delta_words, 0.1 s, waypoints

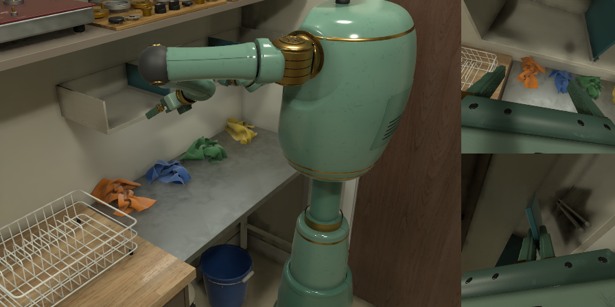R -93 567 1734, -79 0 61, 44 69 58, 8. L -227 590 1394, -65 57 50, 61 0 79, 110. Base. Camera 1919, 0 48 88, 100 1 0

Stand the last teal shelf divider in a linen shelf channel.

R right 5 up 6 away 17 tipaway 11 tipright 8 close 8 L right 0 tipaway 0 close 1 B500500500
